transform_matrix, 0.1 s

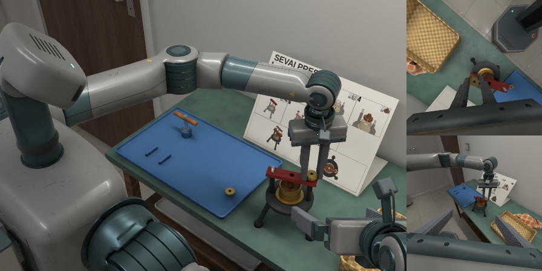R 390 -355 421, 44 69 -58, 76 -63 -16, 128. L 647 -143 196, 0 0 -100, -78 63 0, 29. Base. Camera -185 -649 1133, 52 56 -65, 71 -70 -4
right matrix: 0.474 0.761 0.442 0.390 0.365 -0.627 0.688 -0.355 0.801 -0.165 -0.576 0.421; gripper: 0.128
left matrix: -0.630 -0.777 0.002 0.647 -0.777 0.630 0.000 -0.143 -0.001 -0.001 -1.000 0.196; gripper: 0.029
base: 0.000 0.000 0.000

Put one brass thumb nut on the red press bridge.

right matrix: 0.474 0.761 0.442 0.390 0.365 -0.627 0.688 -0.356 0.801 -0.165 -0.576 0.420
left matrix: -0.956 -0.292 0.000 0.647 -0.292 0.956 0.000 -0.144 0.000 0.000 -1.000 0.194; gripper: 0.020
